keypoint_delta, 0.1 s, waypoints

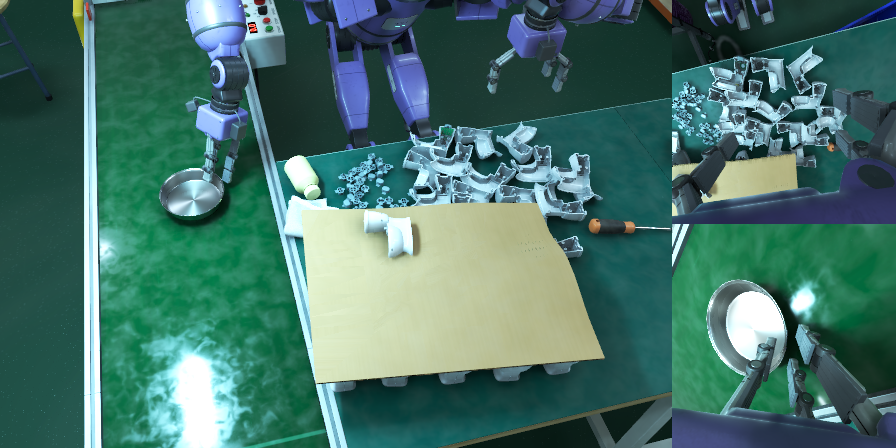R -278 1143 1089, -23 92 -31, 55 38 75, 25. L 419 933 1153, 0 100 0, 97 0 23, 128. Camera 1185, 1 78 63, 100 -1 0

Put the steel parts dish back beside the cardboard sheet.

R499503498500500501500500502 L501500500498501500498500499
